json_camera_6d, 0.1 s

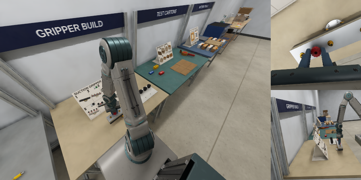R -176 195 771, 0 68 73, 93 -27 25, 27. Base. Camera 826, 0 -68 -73
{"arm": {"position": [-0.176, 0.195, 0.771], "rotation": [-0.372, -0.677, 0.635, 0.928, -0.272, 0.254], "gripper": 0.027}, "base": [0.000, 0.000, 0.000]}

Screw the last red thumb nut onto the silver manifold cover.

{"arm": {"position": [-0.177, 0.195, 0.773], "rotation": [0.107, -0.726, 0.680, 0.994, 0.078, -0.074], "gripper": 0.000}, "base": [0.000, 0.000, 0.000]}
